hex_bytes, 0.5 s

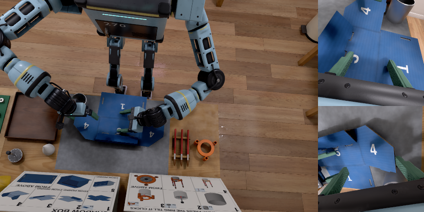R -246 1135 356, 31 95 -3, -95 31 9, 110. L -83 1194 357, -78 63 7, 9 0 100, 80. Base. Camera 1212, 8 94 35, 100 -8 0

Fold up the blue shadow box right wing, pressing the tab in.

7F86A5703847809800013800800800800800800462800800800
